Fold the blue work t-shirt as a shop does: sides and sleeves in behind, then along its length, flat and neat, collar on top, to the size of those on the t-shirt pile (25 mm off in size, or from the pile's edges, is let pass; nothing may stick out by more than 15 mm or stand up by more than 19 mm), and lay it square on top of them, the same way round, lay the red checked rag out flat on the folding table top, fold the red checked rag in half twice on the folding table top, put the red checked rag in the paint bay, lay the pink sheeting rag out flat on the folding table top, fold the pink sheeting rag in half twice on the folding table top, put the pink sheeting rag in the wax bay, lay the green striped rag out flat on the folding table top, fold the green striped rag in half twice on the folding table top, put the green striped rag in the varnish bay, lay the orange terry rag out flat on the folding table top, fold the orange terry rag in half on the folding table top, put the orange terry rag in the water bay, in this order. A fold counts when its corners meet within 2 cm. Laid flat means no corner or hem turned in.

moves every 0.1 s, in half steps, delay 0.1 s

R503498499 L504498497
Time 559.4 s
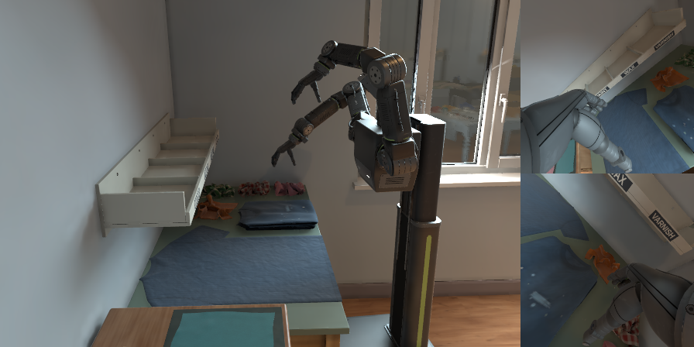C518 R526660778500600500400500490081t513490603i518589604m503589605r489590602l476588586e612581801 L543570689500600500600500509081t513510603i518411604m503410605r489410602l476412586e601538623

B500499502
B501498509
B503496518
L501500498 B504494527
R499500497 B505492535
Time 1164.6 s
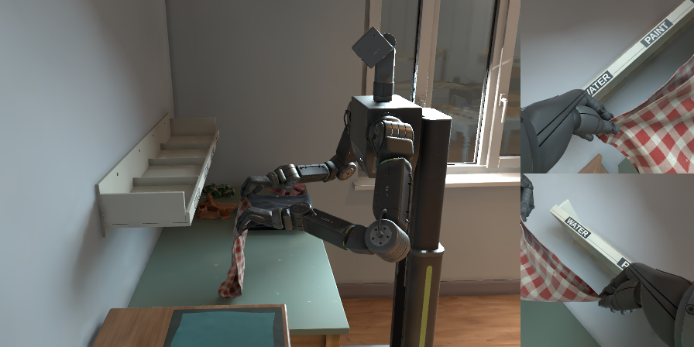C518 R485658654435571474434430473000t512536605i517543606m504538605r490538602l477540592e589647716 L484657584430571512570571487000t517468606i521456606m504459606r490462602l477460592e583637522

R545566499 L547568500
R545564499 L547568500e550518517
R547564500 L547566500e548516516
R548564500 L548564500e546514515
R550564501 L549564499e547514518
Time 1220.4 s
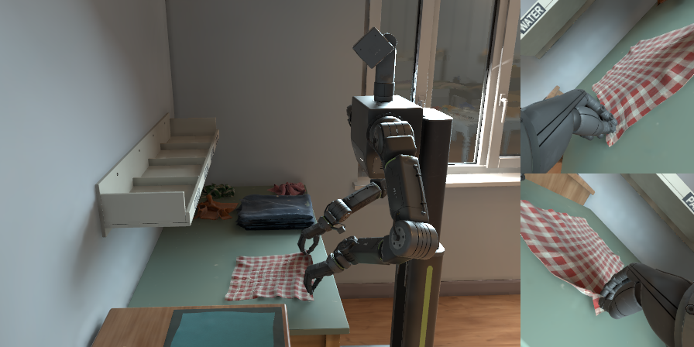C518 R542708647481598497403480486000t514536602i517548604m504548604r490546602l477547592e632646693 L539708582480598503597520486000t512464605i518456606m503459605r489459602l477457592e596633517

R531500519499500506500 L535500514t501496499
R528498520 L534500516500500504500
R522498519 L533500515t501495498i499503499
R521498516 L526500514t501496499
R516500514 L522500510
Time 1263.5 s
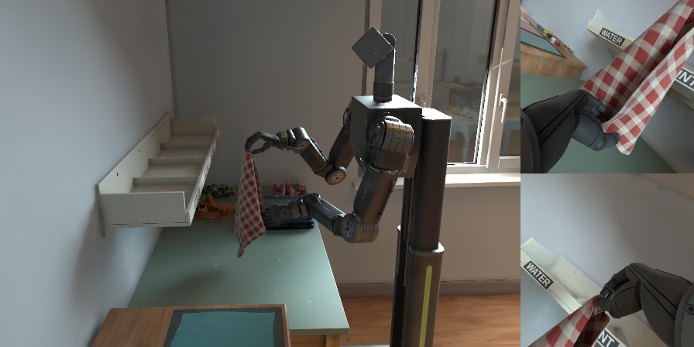C518 R489608648423558472446418480000t514536602i517549604m503548604r490545602l477546592e574648710 L496670651418526552553500585022t513478604i517443605m504443605r490443602l477441592e575655582

hold
hold
hold
hold
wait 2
L502502496
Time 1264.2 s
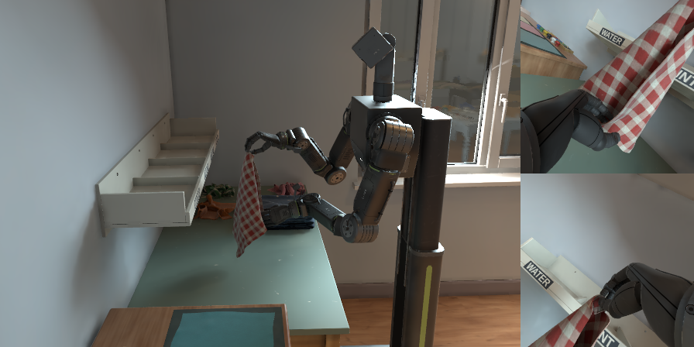C518 R489608648423558472446418480000t514536602i517549604m503548604r490545602l477546592e574648710 L496670651418526552553500585022t513478604i517443605m504443605r490443602l477441592e575655582

L502504496
L502506496
L502508496
L502508496
L502510496
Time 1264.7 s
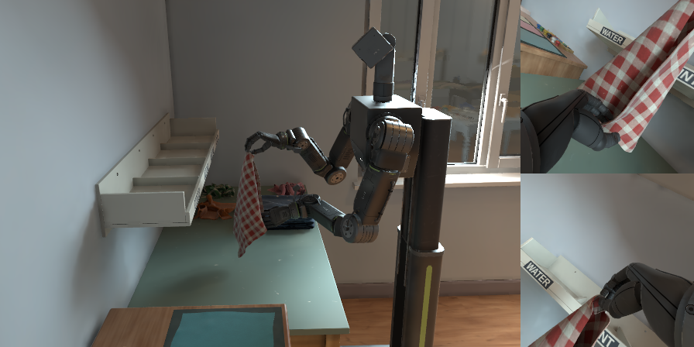C518 R489608648423558472446418480000t514536602i517549604m503548604r490545602l477546592e574648710 L496671650418526552553500585022t513478604i517443605m504443605r490443602l477441592e575655582

L502508496
hold
hold
hold
L501500498
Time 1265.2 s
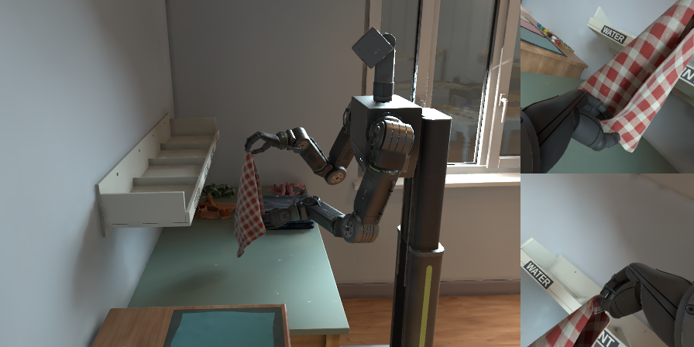C518 R489608648423558472446418480000t514536602i517549604m503548604r490545602l477546592e574648710 L496672650418526552553500585022t513478604i517443605m504443605r490443602l477441592e575655582

hold
Lt500496500i500503500m500503500r500503500l500504500
Lt500495500i500505500m500505500r500505500l500505500
Lt500495500i500505500l500505500
Lt500495500i500505500m500505500r500505500l500506500
Lt500496500i500505500m500505500r500505500l500506500
Lt500496500i500505500m500505500r500505500l500506500
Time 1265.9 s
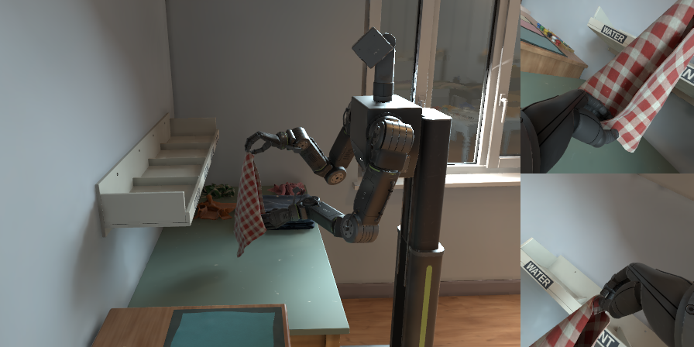C518 R489608648423558472446418480000t514536602i517549604m503548604r490545602l477546592e574648710 L496672650418526552553500585008t513471605i517451606m504451605r490451602l477450592e575655582

Lt500496500i500506500m500505500r500505500l500506500
Lt500495500i500506500m500505500r500505500l500506500
Lt500495500i500506500m500505500r500505500l500506500
Lt500495500i500506499m500505500r500505500l501506499
Lt500494500i500507498m500505500r500505500
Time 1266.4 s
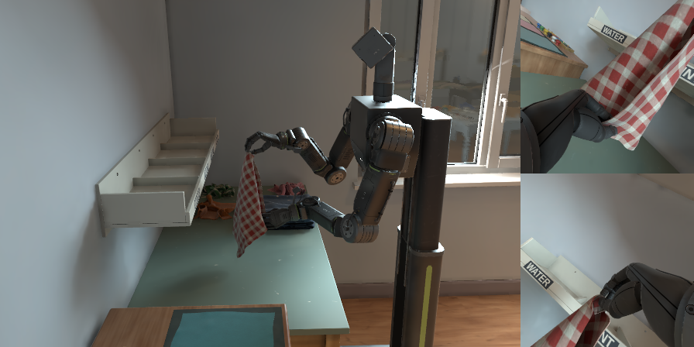C518 R489608648423558472446418480000t514536602i517549604m503548604r490545602l477546592e574648710 L496672650418526552553500585000t513468605i518456606m504457606r490458602l476458592e575655582

Lt500493499i500504498r500504500
Lt501490497i499507498m500503499
Lt501484494i498510496m500504497
Lt502480493i498511496m500505497
Li499512495
